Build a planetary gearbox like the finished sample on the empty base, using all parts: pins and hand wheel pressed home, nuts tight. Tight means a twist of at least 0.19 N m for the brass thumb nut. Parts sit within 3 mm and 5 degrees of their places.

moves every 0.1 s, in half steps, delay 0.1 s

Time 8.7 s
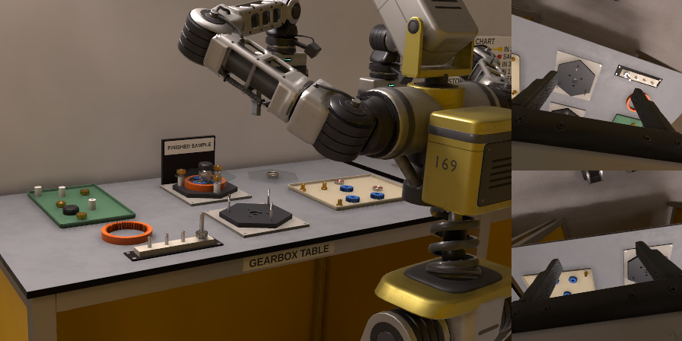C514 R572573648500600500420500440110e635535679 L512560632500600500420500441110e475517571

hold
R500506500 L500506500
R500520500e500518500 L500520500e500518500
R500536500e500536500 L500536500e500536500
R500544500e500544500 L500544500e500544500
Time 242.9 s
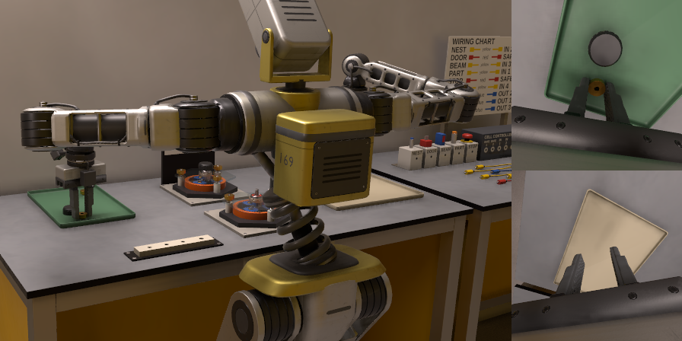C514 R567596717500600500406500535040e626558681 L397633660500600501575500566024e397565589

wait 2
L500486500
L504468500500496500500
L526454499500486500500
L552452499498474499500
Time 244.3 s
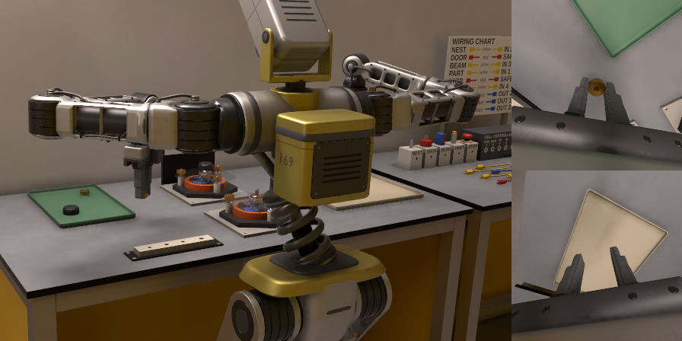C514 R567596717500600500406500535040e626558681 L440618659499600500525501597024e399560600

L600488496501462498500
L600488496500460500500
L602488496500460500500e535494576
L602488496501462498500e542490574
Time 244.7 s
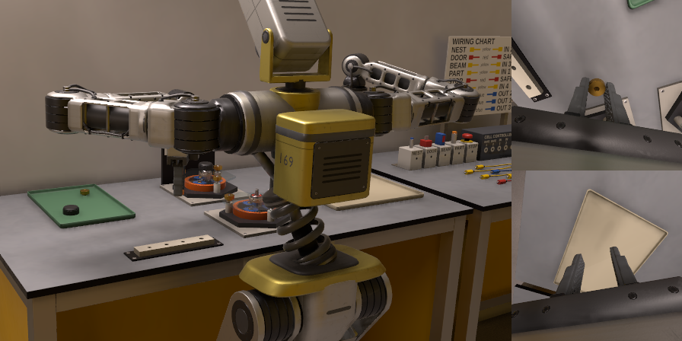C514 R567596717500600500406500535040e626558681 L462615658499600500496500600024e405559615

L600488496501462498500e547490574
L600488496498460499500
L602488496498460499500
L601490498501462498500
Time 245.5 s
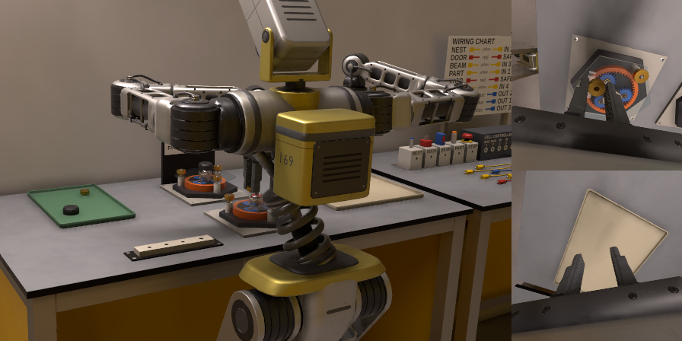C514 R567596717500600500406500535040e626558681 L505612657499600499443500582024e434557645

L553518497501478498500
L529522498501484498500
L511518500
L502510501
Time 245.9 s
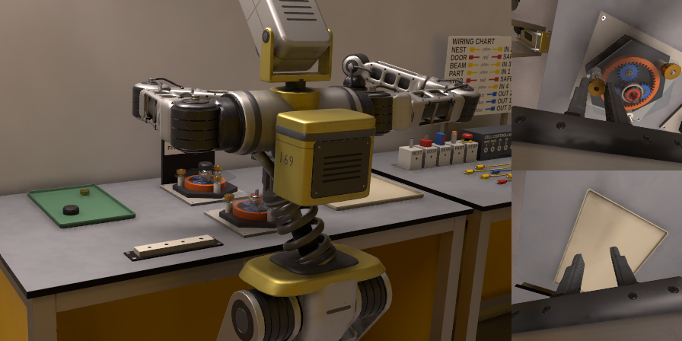C514 R567596717500600500406500535040e626558681 L513616656500600499434500575024e441560648

hold
hold
hold
L498502499502500501500
L498504499
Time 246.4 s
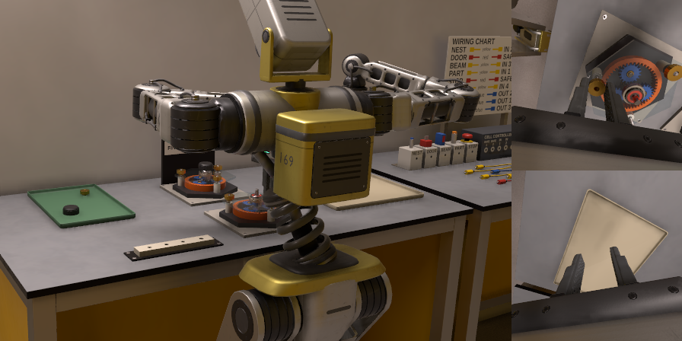C514 R567596717500600500406500535040e626558681 L513617656499600500434500575024e441560648

L500504500
L500506500
L500508500
L500508500
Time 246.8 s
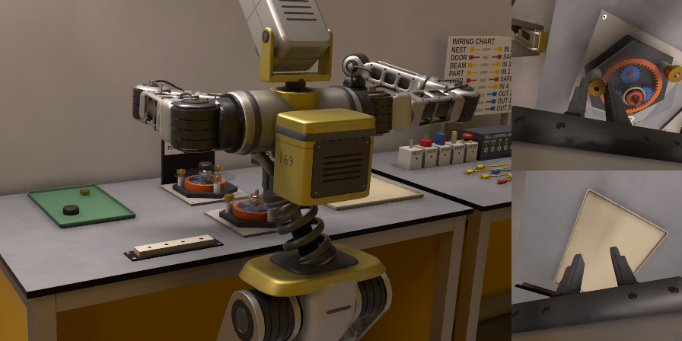C514 R567596717500600500406500535040e626558681 L512618656499600500434500575024e441560648

hold
hold
hold
L500504500
L500510500
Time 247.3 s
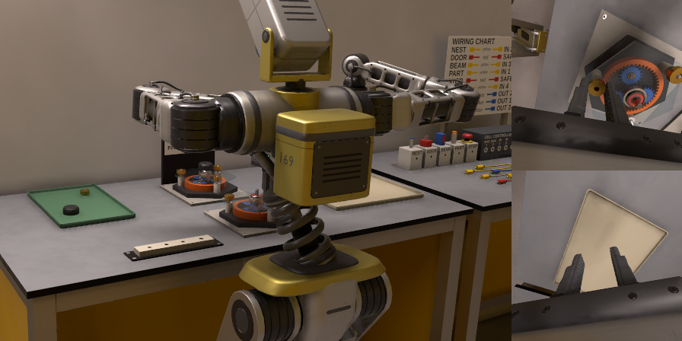C514 R567596717500600500406500535040e626558681 L512619656499600500434500575024e441561648

L500510500e502498501
L500508500
hold
hold
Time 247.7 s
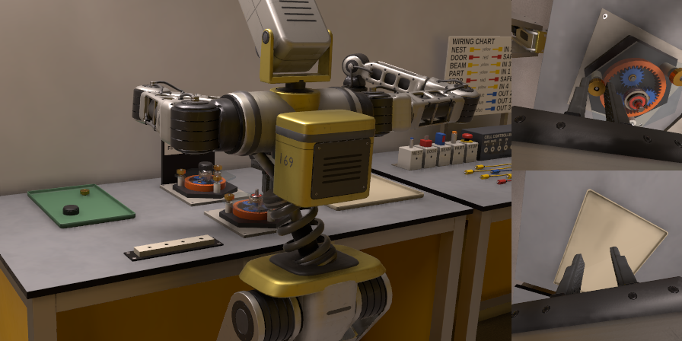C514 R567595717500600500406500535040e626558681 L512620656499600500434500575024e441561648

hold
L500502500500544500500
L500502500500588500500
L500502500500608500500
L500502500500610500500
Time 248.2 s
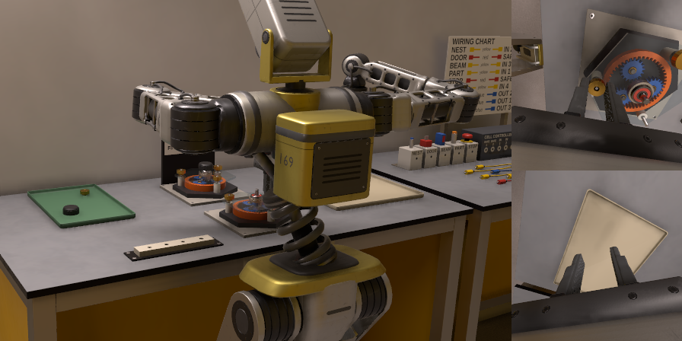C514 R567596717500600500406500535040e626558681 L512620656499600500469500595024e441561648

L500502500500610500500
L500502500500610500500
L500502500500610500500e502490501
L500502500499610502500
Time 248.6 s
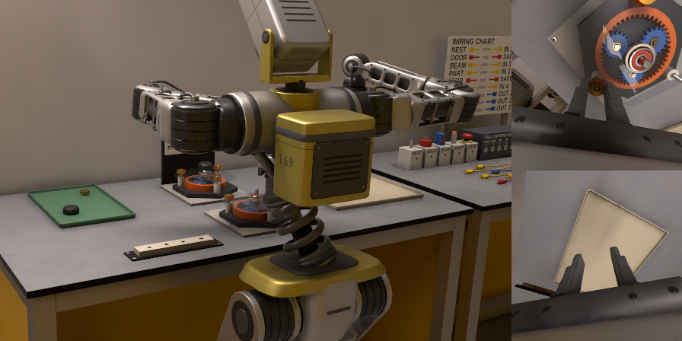C514 R567596717500600500406500535040e626558681 L512621656500600500547500588024e441559648

L500502500499610502500
L500502500500608500500
L500502500500608500500
L500502500500608500500
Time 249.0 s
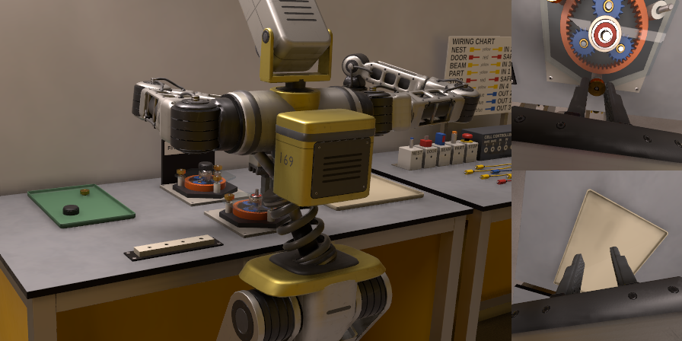C514 R567596717500600500406500535040e626558681 L512621656500600501593500536024e441559648

L500502500500608500500
L500502500499610502500
L500502500499610502500
L498502499500608500500
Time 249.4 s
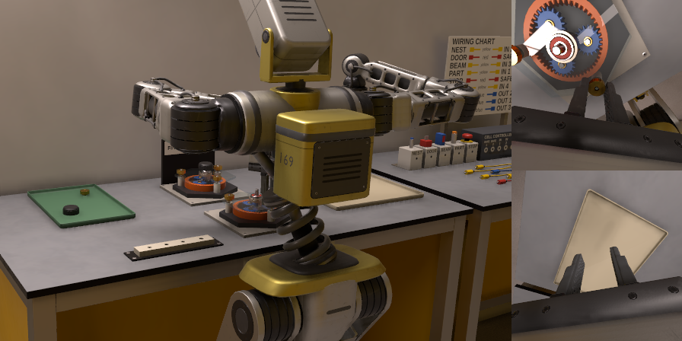C514 R567596717500600500406500535040e626558681 L513621656500600501585500448024e441559648

L498502499500608500500e496492499
L498502499500600500500
L498502499499564502500
hold
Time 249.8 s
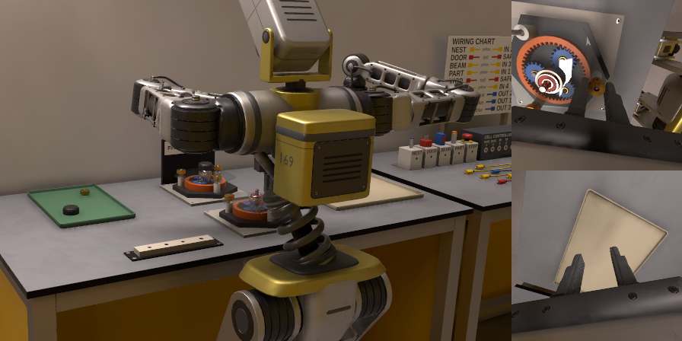C514 R567596717500600500406500535040e626558681 L513621656501600501528500404024e441558648

L498502499500504500500
hold
hold
L498502499499498502510
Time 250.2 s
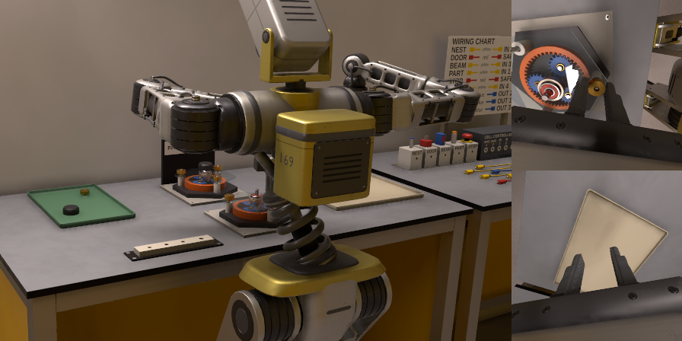C514 R567596717500600500406500535040e626558681 L513621656501600501523500403024e441558648

L498502499499498502508
hold
hold
L502500501500492500500
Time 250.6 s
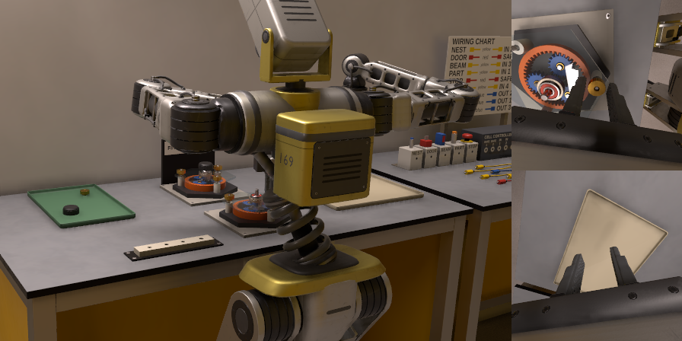C514 R567596717500600500406500535040e626558681 L512621656500600500524500403032e441558648

L502500501501456498500
L500500500501416498500
L498500499500396500500
L500500500500392500500
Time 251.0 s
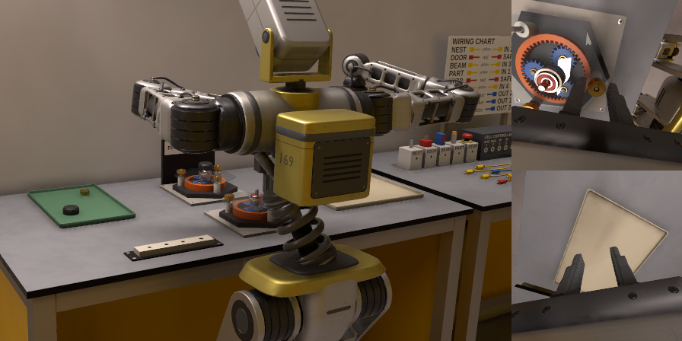C514 R567596717500600500406500535040e626558681 L512621656501600501561500421032e441559648

L500500500500390500500e502500501
L500500500500390500500
L500500500500392500500
L500500500500392500500
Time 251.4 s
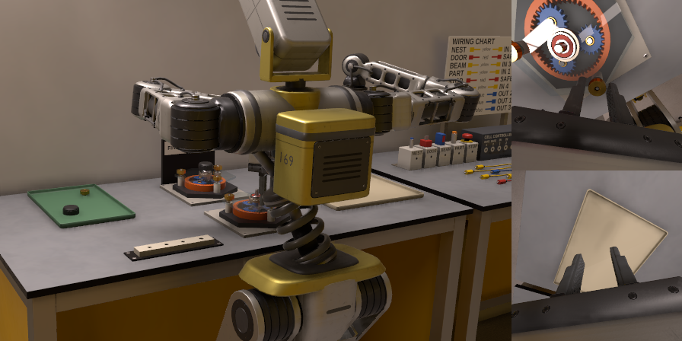C514 R567596717500600500406500535040e626557681 L512621656500600501600500490032e441559648

L500500500500392500500e501500503
L500500500500392500500
L500500500500392500500
L500500500500392500500
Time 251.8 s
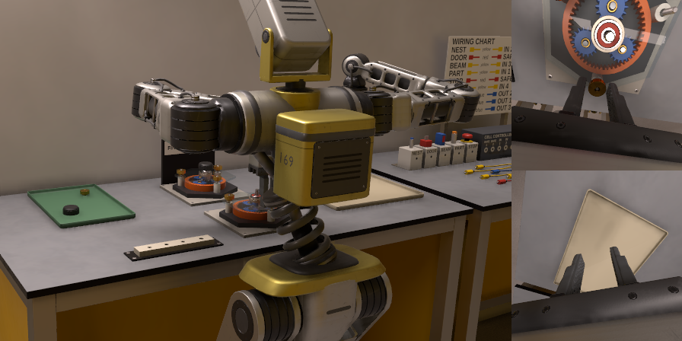C514 R567596717500600500406500535040e626558681 L512621656500600500576500565032e441560648

L500500500500392500500
L500500500500392500500e502498501
L500500500500390500500
L500500500500390500500
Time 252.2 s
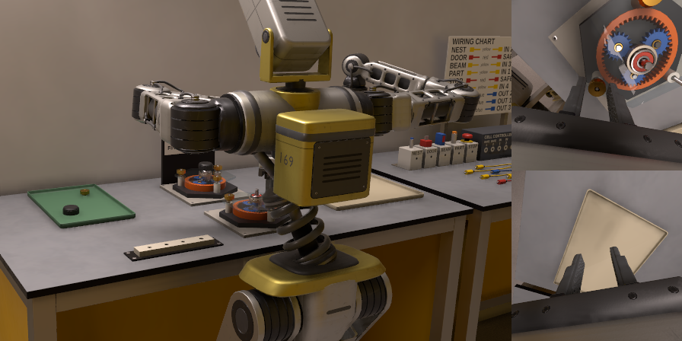C514 R567596717500600500406500535040e626558681 L512621656500600500506500600032e441560648

L500500500500392500500
L500500500500392500500
L500500500500392500500
L500500500500392500500
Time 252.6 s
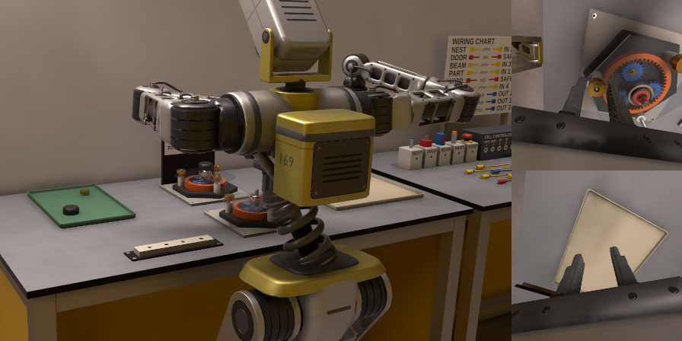C514 R567596717500600500406500535040e626558681 L512621656499600500432500573032e441562648

L500500500500392500500e500500500
L500500500500392500500
L500500500500392500500
L500500500500392500500
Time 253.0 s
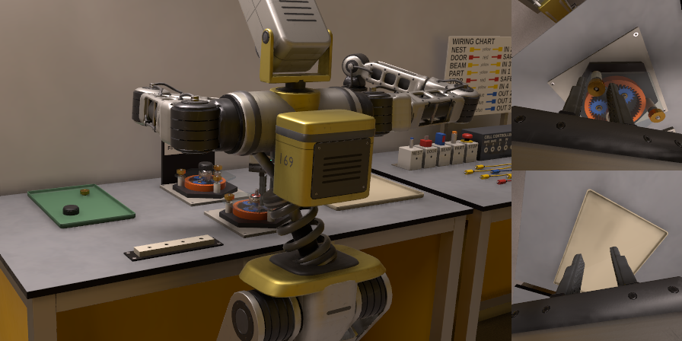C514 R567596717500600500406500535040e626558681 L512621656500600500400500501032e441562648

L500500500500390500500
L500500500501390498500
L500500500503392499500
L500500500500400500500
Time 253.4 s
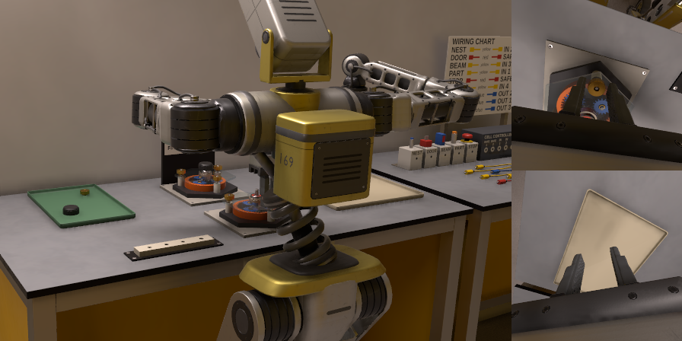C514 R567596717500600500406500535040e626558681 L512621656500600500430500428032e440564648

L501500498500436500500
L500500500
hold
hold
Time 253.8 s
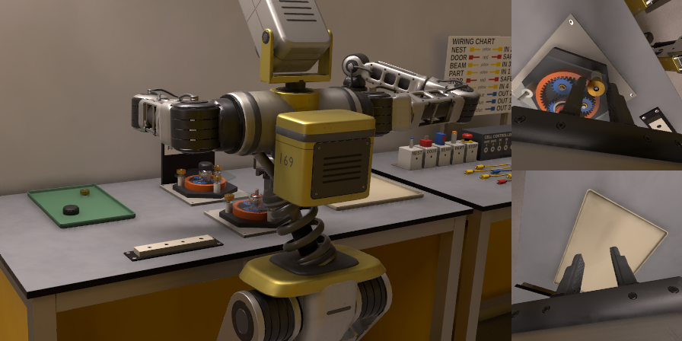C514 R567596717500600500406500535040e626558681 L512621656500600500462500407032e440565648

hold
L500500500499500502468
Le504494501
hold
L500500500
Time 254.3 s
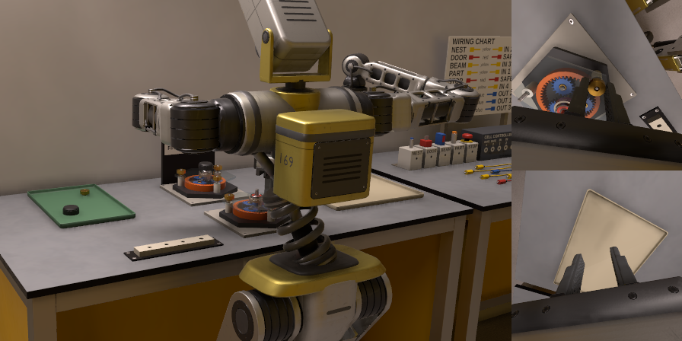C514 R567595718500600500406500535040e626557681 L512621656499600500462500407024e441565648

L500500500498508499500
L500500500498544499500
L500500500500584500500
L500500500500604500500
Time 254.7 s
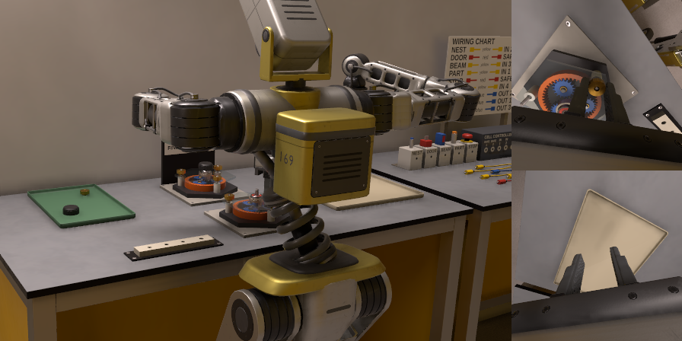C514 R567596717500600500406500535040e627557681 L512621656500600500443500418024e441564648

L500500500500608500500
L500500500500610500500
L500500500500610500500
L500500500500608500500
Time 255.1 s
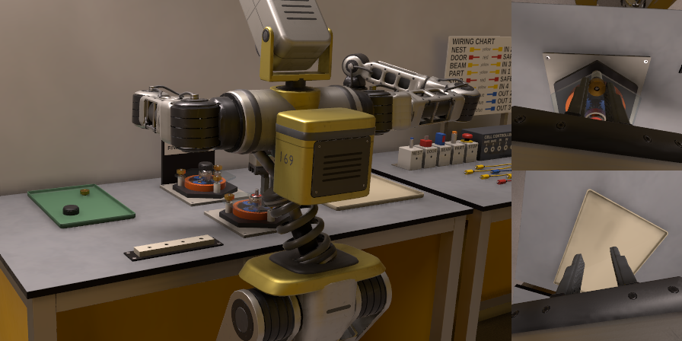C514 R567596717500600500406500535040e627557681 L512621656500600500401500485024e441563648

L500500500498608499500
L498500499498608499500e502490501
L498500499500608500500
L498500499500610500500
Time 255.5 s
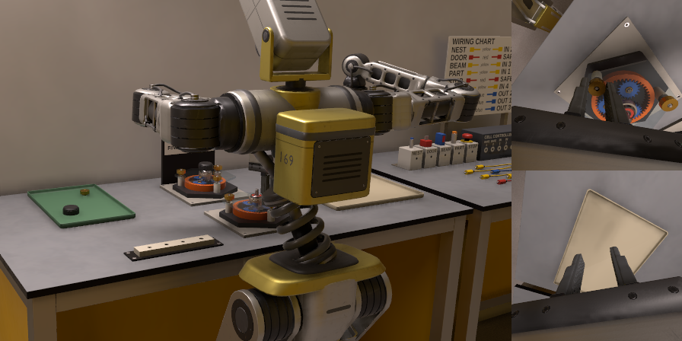C514 R567596717500600500406500535040e626558681 L513621656500600500420500561024e441561648

L498500499500610500500
L498500499500608500500
L498500499500608500500
L498500499500608500500
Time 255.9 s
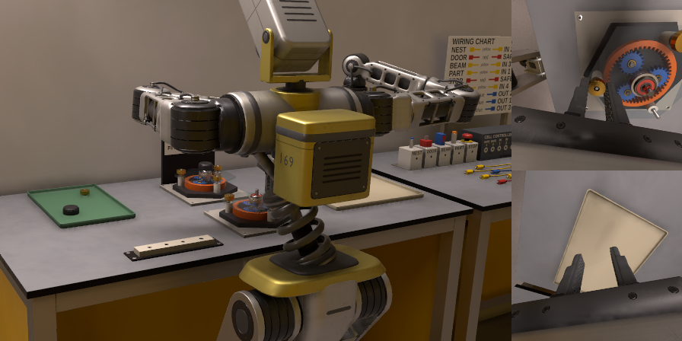C514 R567595717500600500406500535040e626558681 L513621656500600500489500599024e441561648

L498500499500608500500e500490500
L497500501500608500500
L497500501500610500500
L497500501500610500500
